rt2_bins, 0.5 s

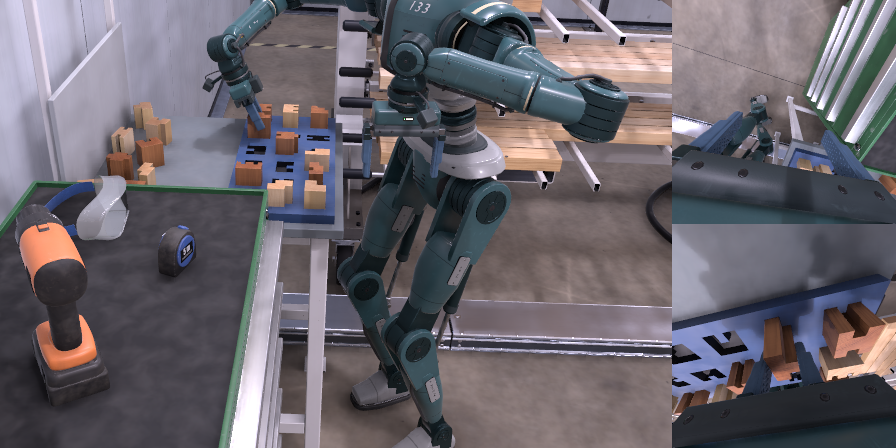R 332 -309 61, -38 17 -91, -41 -91 0, 32. L 300 340 233, 0 0 -100, 94 -34 0, 110. Base. Camera 915 1345 825, -38 -77 -52, -91 42 4

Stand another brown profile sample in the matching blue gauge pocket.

0 129 128 117 128 128 128 193 128 128 128 128 128 128 0 128 128 128
